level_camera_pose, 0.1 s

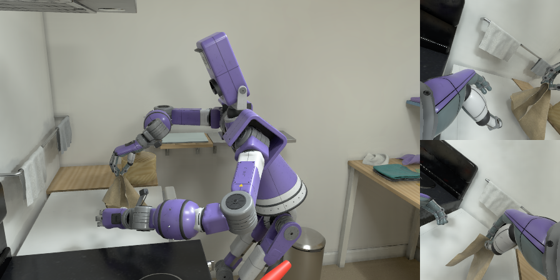R -337 518 1240, -25 97 -8, -92 -26 -29, 0, tips 16 43 123, 20 57 125, 4 56 124, -13 51 122. L -315 611 1088, -12 47 87, 99 0 14, 69, tips 15 -5 125, 21 -89 126, 4 -89 125, -12 -89 122. Base. Camera 724, 1 29 96, 100 -2 0
R416630560475597492408474471000t500500500i500500500m500500500r500500500 L421653522488547587599500514069t500500500i500500500m500500500r500500500 B500500500

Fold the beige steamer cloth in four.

Rt500511496i500491497m500497498
